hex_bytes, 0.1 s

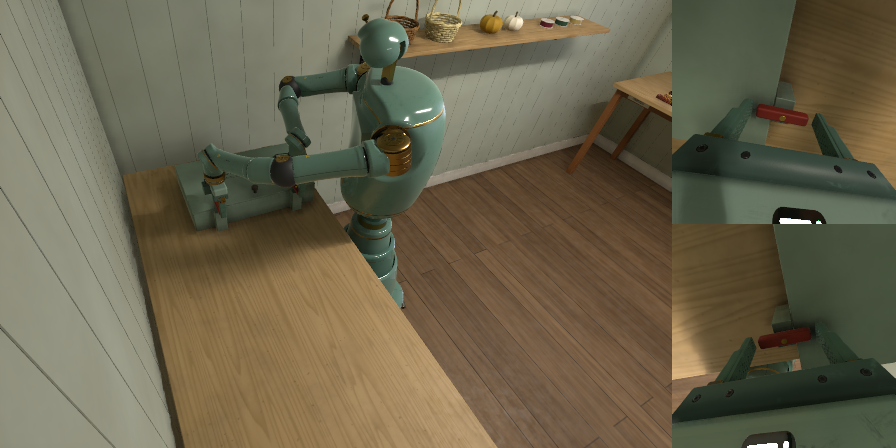R -58 992 1190, 0 100 0, -47 0 88, 84. L -321 991 1051, 1 100 0, 47 0 -88, 84. Base. Camera 1103, 7 70 71, 100 -10 0

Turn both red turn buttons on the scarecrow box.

8048037FD8077FA7FD30A8008008008008008003CE800800800
